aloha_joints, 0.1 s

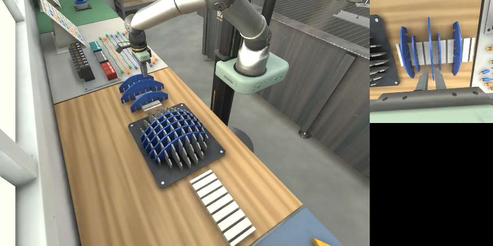R joints 70 49 -62 99 49 64 -59, -154 -493 133, 1 0 -100, -100 -2 -1, 16. Torso joints 562. Base. Camera 662 -721 674, -59 32 -74, 49 87 -2
[1.220, 0.860, -1.083, 1.726, 0.850, 1.108, -1.027, 0.14, 0.562, 0.000, 0.000, 0.000]

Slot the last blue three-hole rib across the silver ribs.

[1.226, 0.862, -1.083, 1.724, 0.851, 1.106, -1.032, 0.14, 0.563, 0.000, 0.000, 0.000]
